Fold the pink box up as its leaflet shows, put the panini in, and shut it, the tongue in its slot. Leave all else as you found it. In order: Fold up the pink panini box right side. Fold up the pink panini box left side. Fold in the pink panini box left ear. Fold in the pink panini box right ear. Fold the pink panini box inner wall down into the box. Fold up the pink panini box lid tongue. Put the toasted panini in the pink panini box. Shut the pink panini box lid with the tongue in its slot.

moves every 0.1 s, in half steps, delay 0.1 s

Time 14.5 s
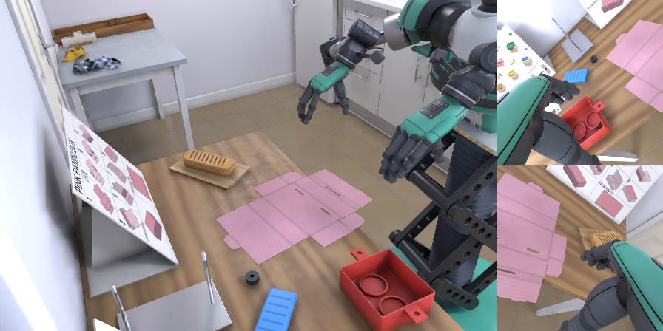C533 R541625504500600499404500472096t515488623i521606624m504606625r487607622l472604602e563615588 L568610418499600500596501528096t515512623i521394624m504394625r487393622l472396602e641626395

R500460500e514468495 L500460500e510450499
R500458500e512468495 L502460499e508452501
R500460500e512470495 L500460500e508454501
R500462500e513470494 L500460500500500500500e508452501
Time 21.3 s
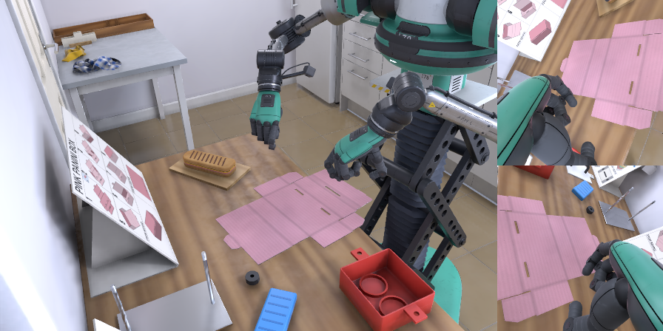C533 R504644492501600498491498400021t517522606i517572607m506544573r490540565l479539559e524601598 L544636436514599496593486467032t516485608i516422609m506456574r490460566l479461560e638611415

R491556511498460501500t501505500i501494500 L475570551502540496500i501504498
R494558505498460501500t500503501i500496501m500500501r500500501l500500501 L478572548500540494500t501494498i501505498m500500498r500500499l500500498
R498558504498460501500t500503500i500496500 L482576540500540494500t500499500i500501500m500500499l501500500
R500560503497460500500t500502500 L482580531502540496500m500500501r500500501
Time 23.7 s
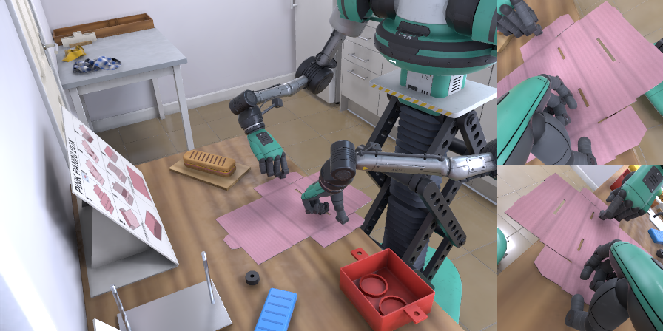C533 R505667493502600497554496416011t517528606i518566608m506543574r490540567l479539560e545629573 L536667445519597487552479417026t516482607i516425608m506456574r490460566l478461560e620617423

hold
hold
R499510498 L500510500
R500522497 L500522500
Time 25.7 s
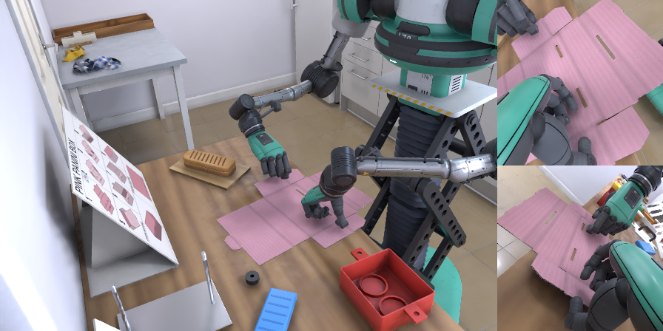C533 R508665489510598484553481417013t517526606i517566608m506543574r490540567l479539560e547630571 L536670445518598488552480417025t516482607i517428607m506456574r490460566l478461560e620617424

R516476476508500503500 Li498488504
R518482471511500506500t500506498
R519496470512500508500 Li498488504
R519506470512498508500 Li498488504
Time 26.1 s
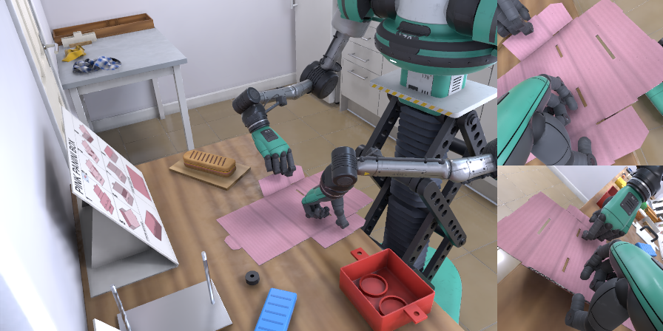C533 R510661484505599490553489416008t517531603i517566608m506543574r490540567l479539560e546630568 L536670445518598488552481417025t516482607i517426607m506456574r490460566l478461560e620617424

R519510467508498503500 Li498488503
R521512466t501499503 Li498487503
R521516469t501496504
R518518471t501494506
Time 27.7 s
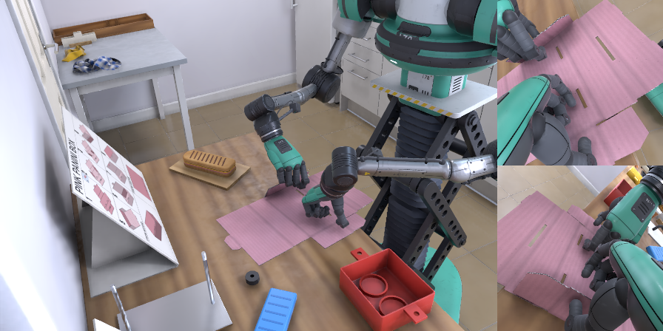C533 R515663478501600497554497416022t515520610i517571608m506543574r490540567l479539560e546630563 L536670445517598489552481416028t516482607i516421608m506456574r490460566l478461560e620617424

R481514527521500506500t500496498 Li498497504
R486524515529498506500t502502496
R493530504531498505500 Li499496503
R494530500528500505500 Li499497503
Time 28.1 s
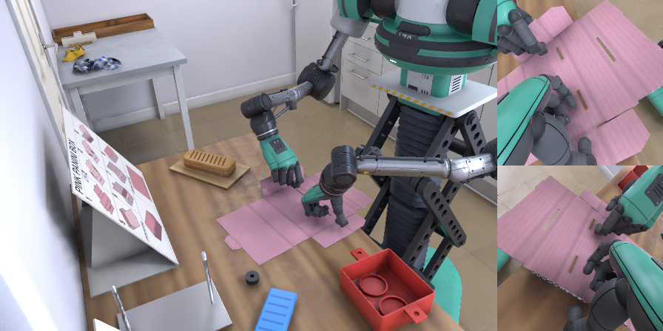C533 R511668483497599517554516418027t516518607i516575608m506543574r490540567l479539560e542628562 L536670446517598489552481416028t516482607i516423608m506456574r490460566l478461560e620617424

R499526498518500503500t500501499
R499522498 Li499497502
R499512498 Li499498502
hold
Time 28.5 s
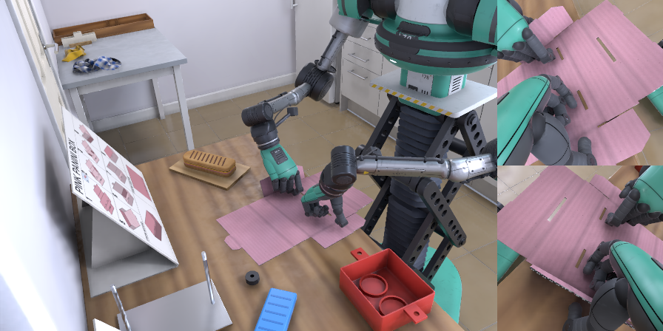C533 R511670483496597522555520419026t516518606i516574606m506543574r490540567l479539560e541627560 L536670446517598489552481416027t516482607i516423608m506456574r490460566l478461560e620617424

hold
R498508501 L502498496i499499502
R498510501i500502502 L505484490499500498500t501497500i500499501
R498510501 L518478469505500509500t501495500i500503499
R498510501501500502500i499503503 L532482448516498521500t501493500i501506498
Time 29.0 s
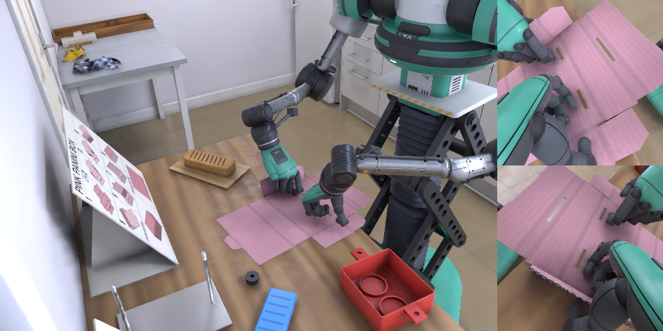C533 R511671483497598521555520419025t516518606i517573606m506543574r490540567l479539560e541627560 L537668445517598489552481416026t516480607i516422610m506456574r490460566l478461560e622617422

L537500442521498527500t501492500i501510499
Ri498504503 L530516452521500527500i501506499
Ri498505503 L515524471513500518500i501505500
Ri498506504 L502524490t499506499i500502499
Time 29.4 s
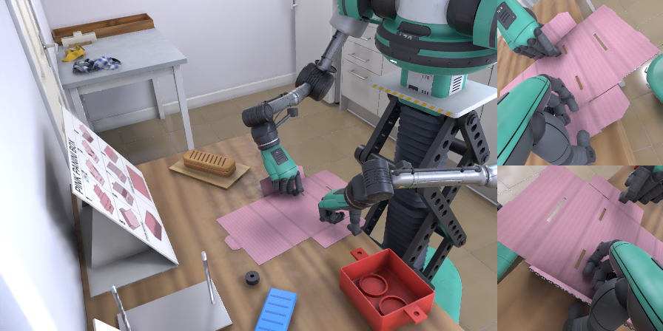C533 R512671483496598521555520419025t516518606i517573606m506543574r490540567l479539560e541627560 L543669435499600502554502416014t517472607i517431608m506456574r490460566l478461560e636617420

Ri498507504 L496518501t500499498i502510497m500500498r500500498l501500498
L494514505t501500500i500502500m501500500r499500500l501500500
Ri498507504 L492508509t501498501m500500501r500500501
Ri498508504 L489504512t500498500i500501500m500500501r500500501
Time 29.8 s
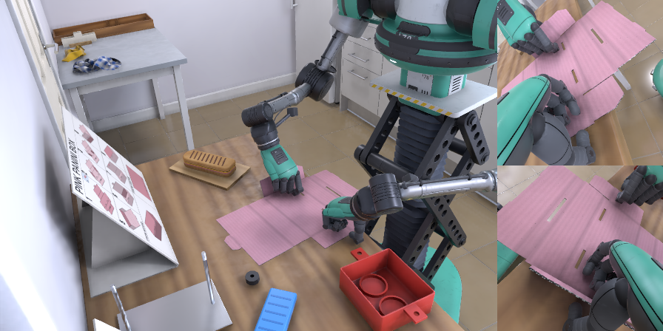C533 R512670483496598521555519419025t516518606i517573607m506543574r490540567l479539560e541627560 L542672436498600503554503416011t518472606i518436607m506456574r490460566l479461559e635618421

L491500514504500502500t500499500i500498501
L491498514508500503500i499498502
Ri498509503 L492496515514500507500t499497499i499498501
Ri498511503 L492492512516500510500
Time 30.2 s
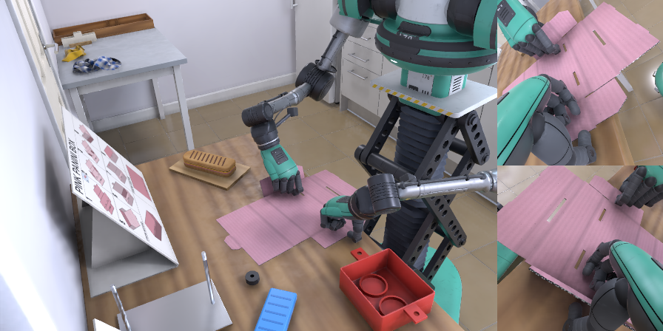C533 R512670483496598521555520419025t516518606i517572607m506543574r490540567l479539560e541627560 L541671436496600505554507416014t518475608i517435608m506456574r490460566l479461560e635618422

L494486511516500510500t499495497
Ri497512504 L494480508514500509500
R501510502i497512504 L494478511511502506500t499494496
Ri497512504 L493478514t499494496
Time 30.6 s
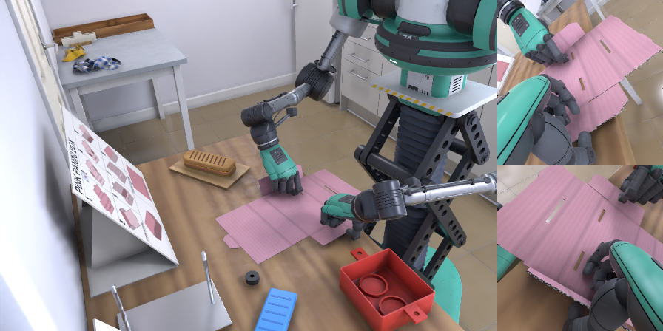C533 R511670483496598521555520419025t516518606i516573607m506543574r490540567l479539560e541627560 L540668438489598516553519417014t517475608i517434608m506456574r490460566l479461560e636619422

Ri497513504 L490474516500500500500t500493496
L486474520495500497500
L484476524492500494500t500493497
Ri497513503 L481482527491500492500t500495499
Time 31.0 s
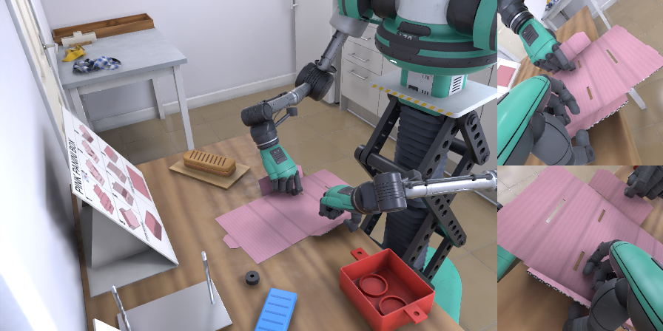C533 R511670483496598521555520418026t516518606i516574608m506543574r490540567l479539560e541627560 L539663440490599514553517417011t517471604i517434608m506456574r490460566l479461560e635618422

L481494527489500491500t501496500
L481506527489500491500
L481510530t501500503
L479512531t501503505
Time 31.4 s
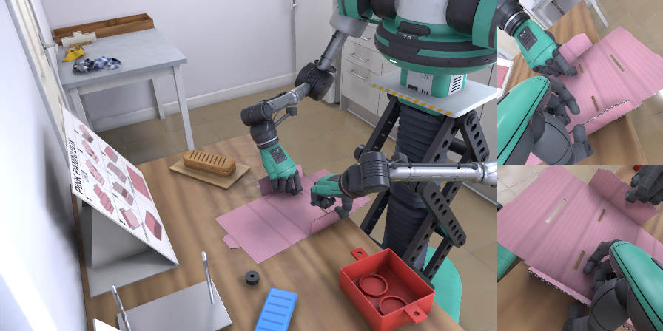C533 R511670483496598521555519418026t516518606i516576608m506543574r490540567l479539560e541627560 L535661446496600506554508416004t517465601i517434608m506456574r490460566l479461560e630618422

L479514531499500498500t501506506
L481520530t501508506
L481520527t500506504
L483522523t500504502
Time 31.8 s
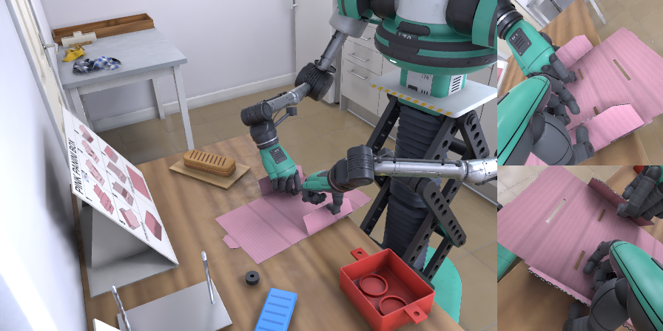C533 R511670483496598521555519419026t516518606i516576608m506543574r490540567l479539560e541627560 L531665452497600506554507416011t518472607i517434608m506456574r490460566l479461560e626620425

L486526517
L490532516
L492532515
Ri498510503 Lt498499502
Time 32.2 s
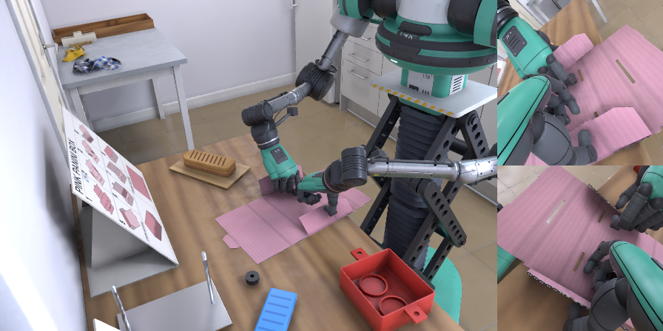C533 R512670483496598521555520419027t516518606i516577608m506543574r490540567l479539560e541627560 L530666453496600505555506417013t519474605i517434608m506456574r490460566l479461560e625620426

L497512508
Ri498509503 L502496499502502499500t497503504i499496500
L509484486499502498500
L516478473496500495500t498503503i500497500
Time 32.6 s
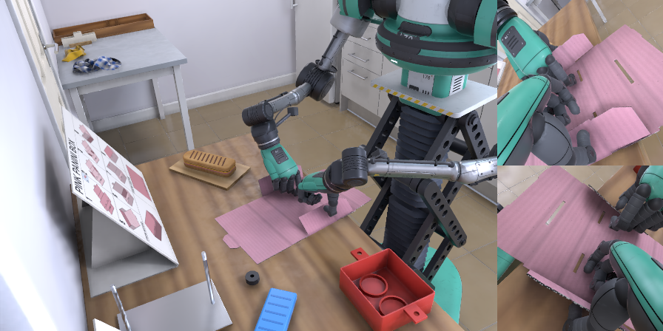C533 R511670483497598521555519419028t516518606i516579607m506543574r490540567l479539560e541628560 L531665453497600504554506416017t516476608i517431608m506456574r490460566l479461560e625620425

Ri498506503 L521484463493500495500t498509503i499494500
Ri498505503 L524496463493500495500t499504500i500498499
Ri498504504 L533512480t500505498i500494500
L537522500t501499497i500498500
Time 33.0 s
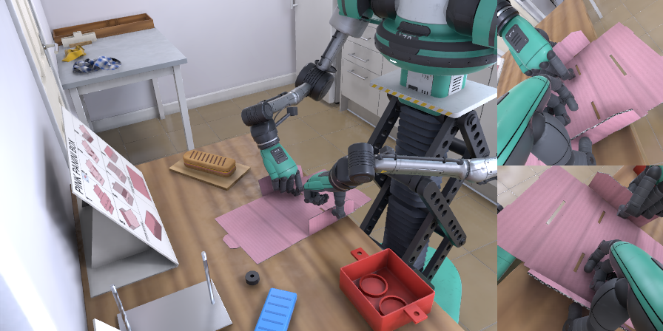C533 R512670483496598521555519419028t516518606i516578608m506543574r490540567l479539560e541627560 L536663447499600500554501416025t515482609i517427607m506456574r490460566l479461560e630618422

Ri499504504 L548530519t500501498i499496500
L552528529499500498500t500501499
Ri499504503 L546522531
Ri498504503 L534516524i500499500
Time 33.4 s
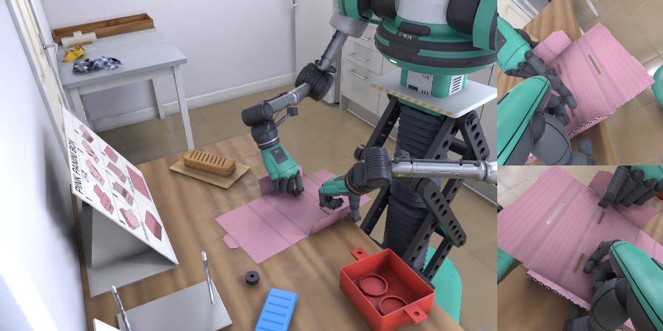C533 R512670483496598521555519419027t516518606i516577608m506543574r490540567l479539560e541627560 L546668451500600500554500416028t515483607i516423608m506456574r490460566l479461560e640619422

L517510514
Ri499503503
Ri499503503 L498502501
hold
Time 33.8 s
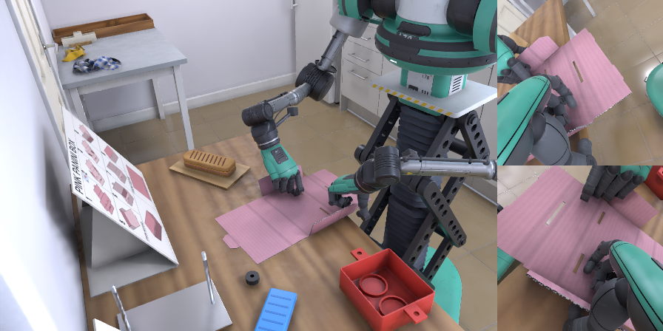C533 R512670483496598521555519419027t516518606i516577608m506543574r490540567l479539560e541627560 L549670453500600500554500416029t516483607i516423608m506456574r490460566l479461560e642619423

Ri499503502 L494500502
L480502517500494500500
Ri499502502 L466502535500484500500
L458502537502474499500
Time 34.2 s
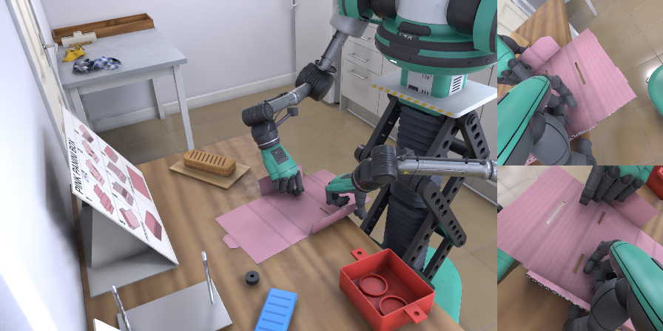C533 R512670483496598521555519419027t516518606i516576608m506543574r490540567l479539560e541627560 L545670458500600500560500420029t516483607i516423608m506456574r490460566l479461560e640620425

L457498530500466500500
L455498518500462500500
L454498511500460500500t501500500
Ri499501502 L450498501500460500500
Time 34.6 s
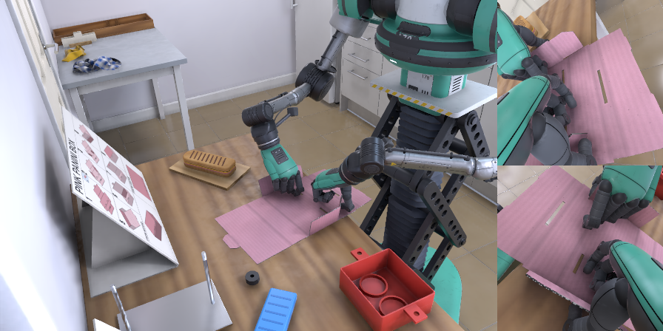C533 R512670483496598521555519419027t516518606i516576608m506543574r490540567l479539560e541627560 L536670461501600500579500439029t516483607i516423608m506456574r490460566l479461560e635624429

L451500492498460501500
L452500481498462501500
L451500474500466500500
L461500470499480498500t499500500
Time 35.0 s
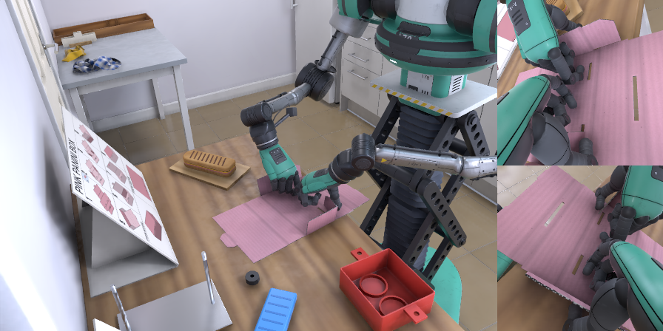C533 R511670483497598521554519418025t516518606i516574608m506543574r490540567l479539560e541627560 L527670458500600501591500458029t517483607i516423608m506456574r490460566l479461560e631627434

R504512505i499504502 L472500471
Ri498505502 L483500478498498501500
L491498487500500500500t500498500i500503500
L496494501500506500500t500495500i500505500
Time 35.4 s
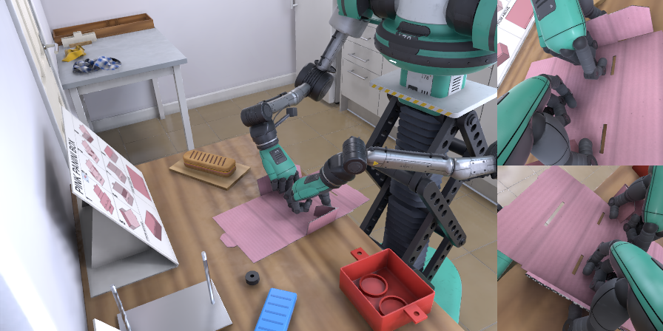C533 R511670483496598521554519418026t516518606i516574607m506543574r490540567l479539560e541627560 L523670454500600500592500461028t516483607i516424608m506456574r490460566l479461560e628626433

Ri498506503 L498486510500514500500
L504472510499522493500t500495500i500505500
L508460501501528486500i500502500
Ri498506503 L512448487503532482500t500501499i500502499
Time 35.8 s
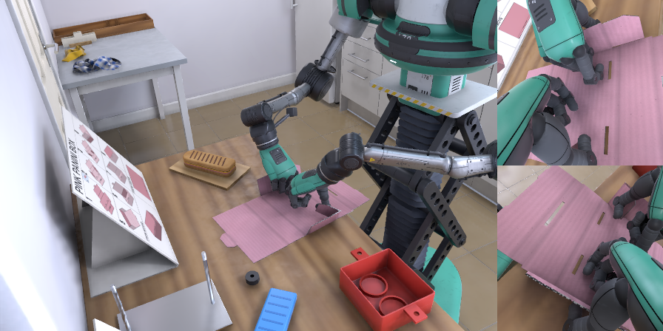C533 R511670483496598521554519418026t516518606i516574607m506543574r490540567l479539560e541627560 L525663455506600500585495447019t517477607i517429608m506456574r490460566l479461560e624624431

L513446470503534479500t500501500i500498500
Ri498507503 L509456444503534479500t500501500
L502476424503532479500t500502500i500497500
L494500415503532479500
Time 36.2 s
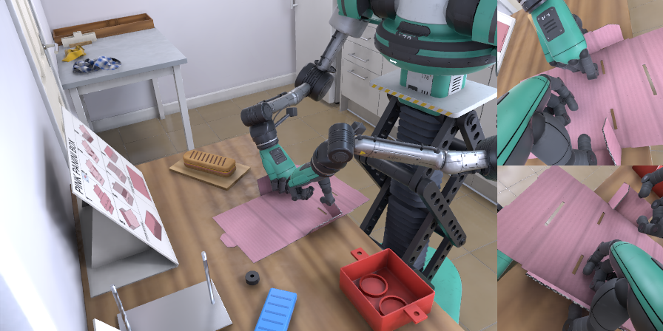C533 R511670483496598521554519418026t516518606i516574607m506543574r490540567l479539560e541627560 L527656445518598498571486431022t517479607i517427608m506456574r490460566l479461560e615616425

Ri498507503 L490522424503532482500t500502500i500498500
Ri498508503 L487542455503534482500t499502500i499498500
L489554488501530483500
L488550511499520487500t500501500
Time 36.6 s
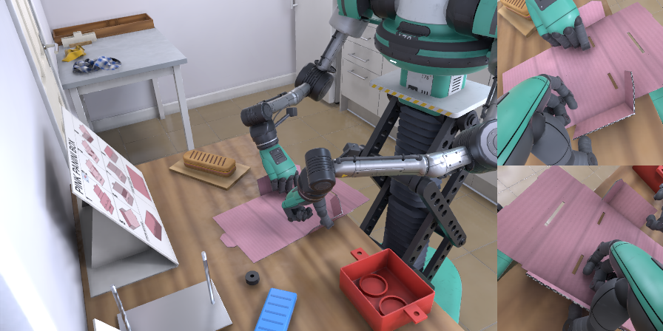C533 R511670483496598521554519418026t516518606i516574607m506543574r490540567l479539560e541627560 L525664435530595495551480416026t516481606i516425607m506456574r490460566l479461560e602610426

Ri498508503 L487540519
Ri498508503 L484524524
L484516524
Ri498508503 L488514516
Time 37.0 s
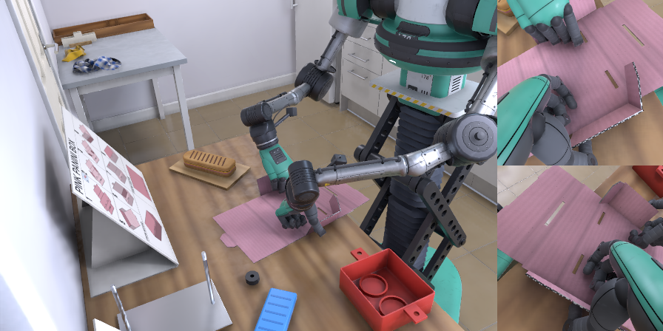C533 R511670483496598521554519418026t516518606i516575607m506543574r490540567l479539560e541627560 L522670440532594493547478415026t516482607i516425607m506456574r490460566l479461560e597610430

L494520508
L498520501
Ri498508503 L502522499i499497502
L503522497t499500500i499495503
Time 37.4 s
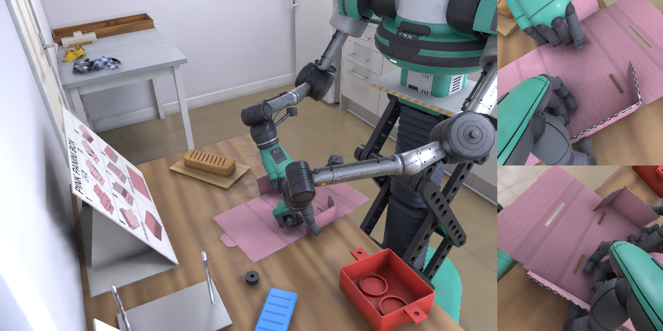C533 R511670483496598521554519418026t516518606i516576608m506543574r490540567l479539560e541627560 L521671441531595494548480414024t517482607i517429605m506456574r490460566l479461560e596610432

R504510502i498508503 Li498494504
R504500505494500500500 Li498493505
R506492510485500498500t500499500i498509503 Li498492505
R519490518480500496500i499505501 Li498491506
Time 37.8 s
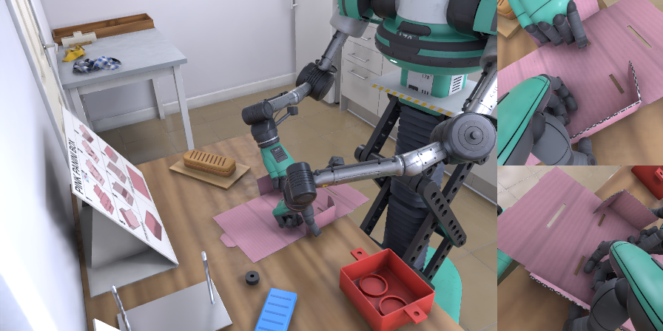C533 R512669484497599514554513417031t516518606i515583611m506543574r490540567l479539560e542628563 L521671441530595495548481414024t516482607i517429605m506456574r490460566l479461560e596610431

R532492525480500496500t500502500i501494498m500500499r500500498l500500499 Lt500499500i498490506
R543502528480502496500t500505499i502489496m500500497r500500497l500500497 Li497489506
R545508527482502497500t500499500i501496498m500501500r500500499l500500501 Li497488506
R535512522489500496500m500500501r500500501l500500501e544510538 Li497487506
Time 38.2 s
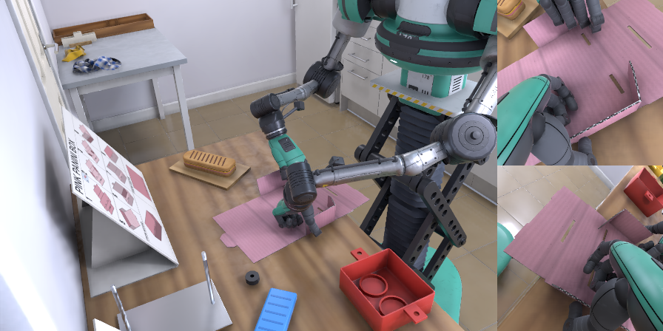C533 R522669490499600500554501416026t516519606i516576607m506544573r490540565l479539559e551631574 L521671441530595495548481414024t516481607i517429606m506456574r490460566l479461560e596610431

R526510515 Li497486506
R512506505 Li497485506
R503504500
R497502500 Lt500500499i496484506
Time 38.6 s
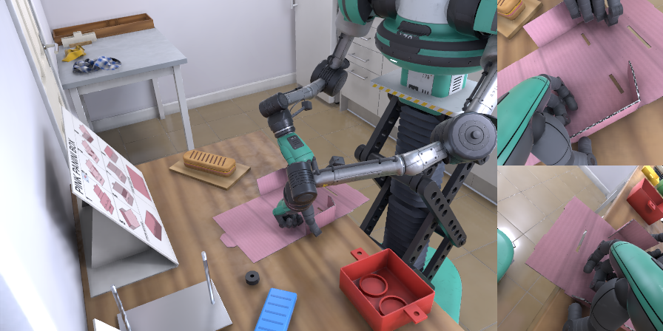C533 R524670491500600500554500416028t516517607i516578608m506544574r490540566l479539559e555632577 L521671441530595495548481414024t516481607i517428606m506456574r490460566l479461560e596610431

Li496483506
R497502500500500500500
R496502498 Li496483506
R499502487500506500500 Lt501501500i496482506
R505502472500514500500
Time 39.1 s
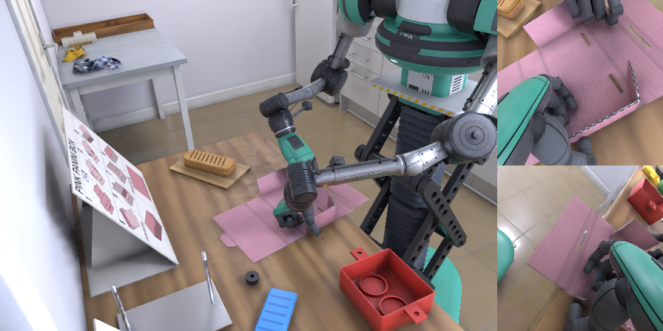C533 R524670491500600500553500415028t516517607i516578608m506544574r490540566l479539559e555632577 L521671441530595495548481414025t516481606i517428606m506456574r490460566l479461560e596610431

R508500458500524500500 L502524499i496482505
R505498454500532500500 Lt499500500i496481505
R499498453500538500500 Lt499500500
R490500453500538500500 Li496481505
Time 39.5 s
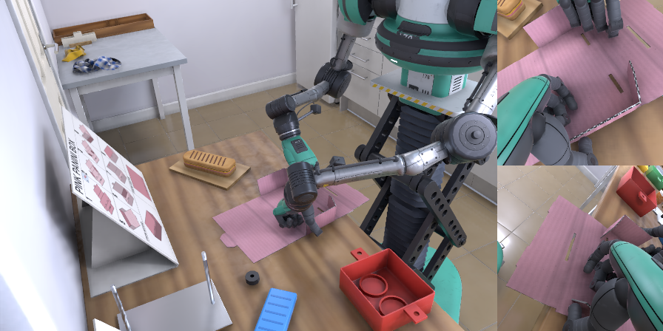C533 R526670482500600500534500406029t516517607i516578608m506544574r490540566l479539559e559634572 L521671441530595495548481414025t516482606i517427606m506456574r490460566l479461560e596610431

R480500453500538500500t499499500 Li496481505
R472500456500540500500e499502477
R463500461500540500500e484498485 Li496480505
R457502469500536500500e474494491
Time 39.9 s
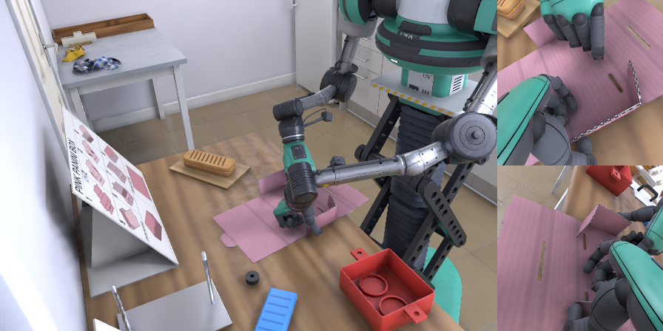C533 R522670473500600500507500400029t516516607i516578608m506544574r490540566l479539559e559635567 L521671441530595495548481414026t516482606i517427606m506456574r490460566l479461560e596610431

R455502476500526500500e475494490
R456502483500514500500e475494487
R463502488
R473502494 Li496480504
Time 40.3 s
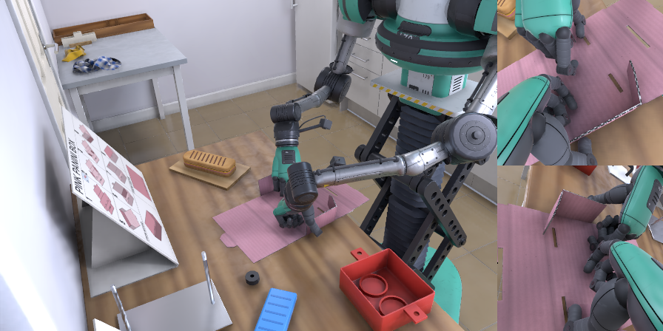C533 R515670470500600501494501400029t516516607i516578608m506544574r490540566l479539559e554633564 L521671441530595495548481414026t516482606i517426606m506456574r490460566l479461560e596610431

R488498495498496501500t501505500i500495500
R498494491500490500500t501510500i500495500 Li496480504
R503482495500488500500t501508500i500495500
R500468503498492501500t500502499i500495500
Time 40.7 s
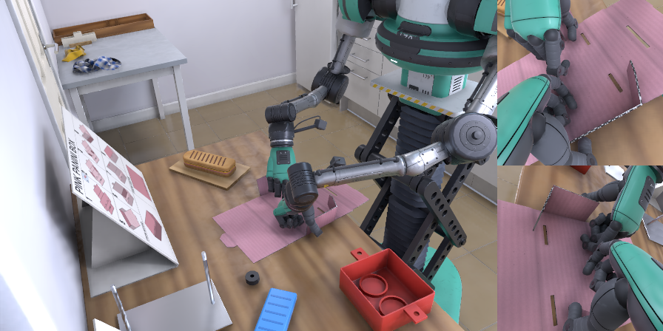C533 R514668469499600500498500400020t517522607i517572608m506544574r490540566l479539559e552633564 L521671440530595495548481414026t516482606i517426606m506456574r490460566l479461560e596610431

R498454513495490507500t500499499i500498500
R500442521490484516500t500499500i500499500
R509442535487478522500t500497500i500505500
R522454553486476523500
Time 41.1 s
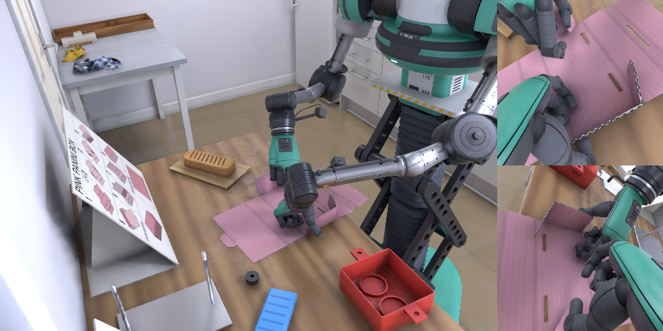C533 R514658472491599494508495400018t517523606i517570608m506544574r490540566l479539559e552632571 L521671440530595495548481414026t516482606i517426606m506456574r490460566l479461560e596610431

R535474568486476523500t499495500i499506500
R543492574486476523500t499494501i499505500e547486605
R550510573486476523500i499504500e557476607
R556522568486476520500t499493507i499507507e561464609 Li496481505
